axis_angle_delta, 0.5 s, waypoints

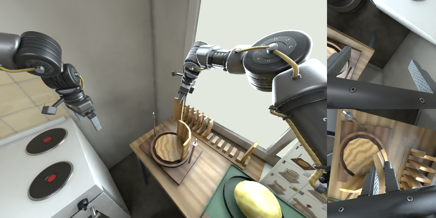R 675 -35 327, 6 25 -97, 97 -25 -1, 12. L 442 363 342, 0 0 -100, 41 91 0, 110. Base. Camera 136 9 683, 78 7 -62, 9 -100 0

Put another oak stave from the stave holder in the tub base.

right position: -0.1 2.5 -8.6; rotation: 0.03 -0.02 1.00 7.9; gripper: 0.0
left position: 0.0 -0.1 0.0
base: 0.0 0.0 0.0
